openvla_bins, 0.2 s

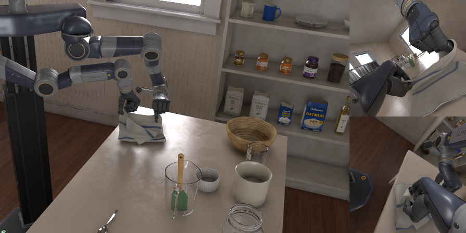R -225 -2 1697, -23 96 18, 41 -7 91, 0, tips 18 38 106, 19 51 108, 6 45 62, -10 43 56, -22 42 51. L -80 15 1723, -1 96 -26, -9 26 96, 0, tips 14 -41 123, 17 -52 125, 7 -45 62, -10 -43 56, -22 -41 51. Camera 904, 7 -87 -48

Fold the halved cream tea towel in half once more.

125 139 141 118 118 129 1 128 128 128 128 128 128 128 128 128 128 128 128 128 128 128 127 133 133 128 128 128 0 128 128 128 128 128 128 128 128 128 128 128 128 128 128 128
